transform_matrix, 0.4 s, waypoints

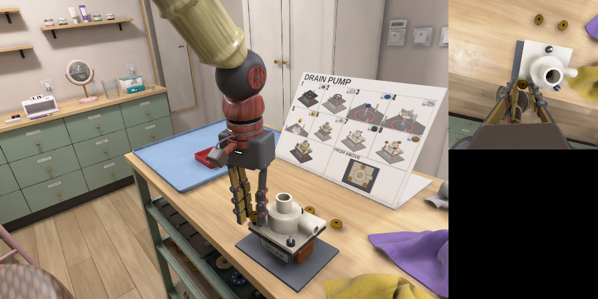R 523 -29 100, 1 0 -100, 25 -97 0, 25. Camera 209 -385 466, 54 73 -42, 77 -63 -11
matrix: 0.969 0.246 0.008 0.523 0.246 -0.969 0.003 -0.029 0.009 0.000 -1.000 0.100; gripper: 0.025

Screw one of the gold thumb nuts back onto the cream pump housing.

matrix: 0.749 -0.663 0.007 0.525 -0.663 -0.749 0.002 -0.019 0.005 -0.006 -1.000 0.100; gripper: 0.015
